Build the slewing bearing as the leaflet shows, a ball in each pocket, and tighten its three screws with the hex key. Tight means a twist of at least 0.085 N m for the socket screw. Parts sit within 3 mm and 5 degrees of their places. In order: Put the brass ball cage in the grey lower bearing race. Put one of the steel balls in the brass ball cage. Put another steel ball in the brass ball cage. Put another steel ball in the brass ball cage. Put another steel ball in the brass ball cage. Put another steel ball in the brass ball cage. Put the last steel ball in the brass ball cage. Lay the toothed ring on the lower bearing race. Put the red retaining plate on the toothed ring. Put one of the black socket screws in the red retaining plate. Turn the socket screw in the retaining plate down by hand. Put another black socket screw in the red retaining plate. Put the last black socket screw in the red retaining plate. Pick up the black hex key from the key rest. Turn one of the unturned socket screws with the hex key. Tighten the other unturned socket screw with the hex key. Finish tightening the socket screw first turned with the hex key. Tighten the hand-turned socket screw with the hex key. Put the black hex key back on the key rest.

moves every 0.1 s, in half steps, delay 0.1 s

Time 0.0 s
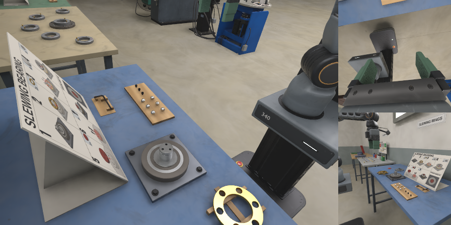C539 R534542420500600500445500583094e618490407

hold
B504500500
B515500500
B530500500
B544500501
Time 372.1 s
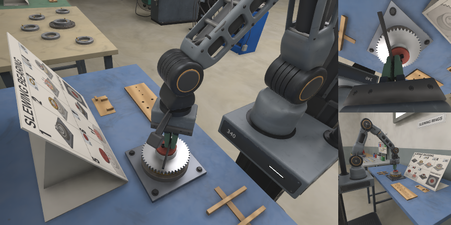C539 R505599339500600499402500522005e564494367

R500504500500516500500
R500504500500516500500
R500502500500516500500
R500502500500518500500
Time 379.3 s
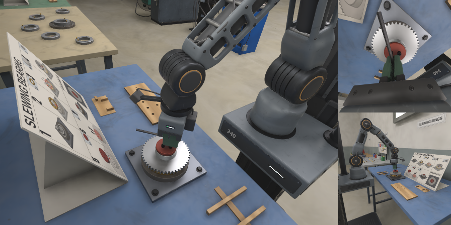C539 R505599339498600500527501596005e565494367

hold
hold
hold
hold
R500500500500502500500
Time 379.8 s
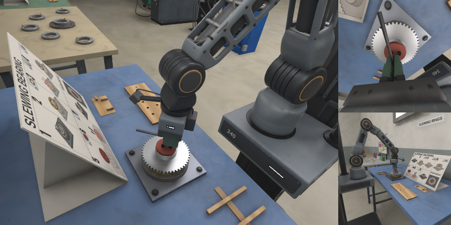C539 R505599339499600500522501598005e565494367

hold
R500500500500502500500
R500500500500502500500
R500500500500504500500
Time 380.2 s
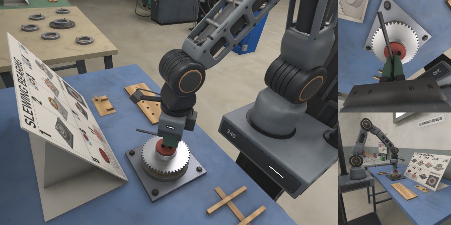C539 R505599339499600500523501597005e565494367

hold
R500500500500502500500
hold
R500500500500502500500
hold
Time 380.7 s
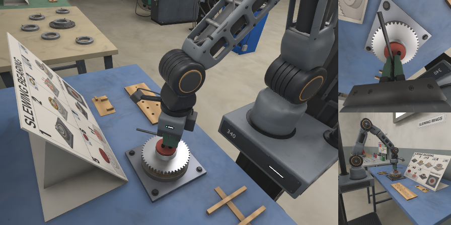C539 R505599339499600500525501597005e565494367

R500500498500502500500
R498500498500502500500
R498500498500504500500
hold
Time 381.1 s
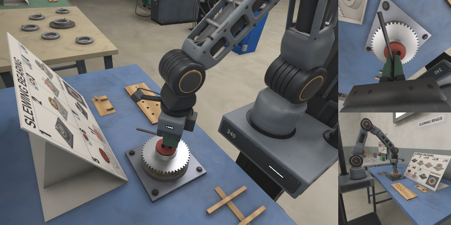C539 R505599339499600500527500596005e565494367

hold
R500500500498502500500
hold
R498500500500502500500
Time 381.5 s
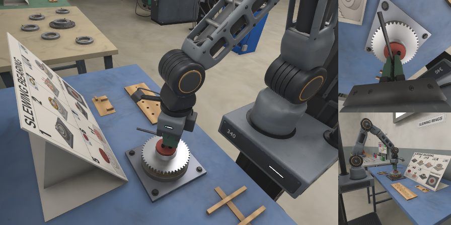C539 R505599339499600500528500596005e565494367

R498500500500502500500
R498500500500504500500
hold
hold
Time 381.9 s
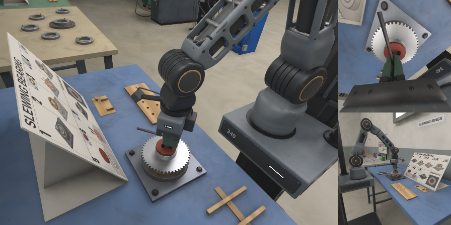C539 R505599339499600500530500595005e564494367

R500500500500500500500
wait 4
R500500500500494500500
R500496500500490500500
R500488500500486500500
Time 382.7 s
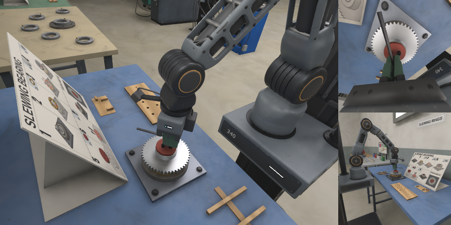C539 R505599339499600500527500596005e565494367

R500478502500482500500
R498482502500474500500
R496494500500464498500
R496500498500460498500
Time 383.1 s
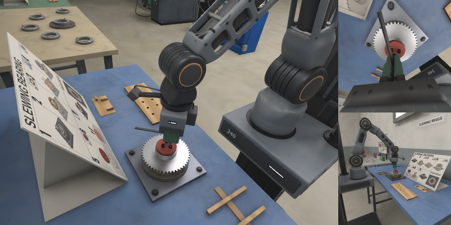C539 R505595340499600500512500599005e566493368

R496500500500460500500
R496500500500460500500
R494502500500458500500
R494502500500458500500
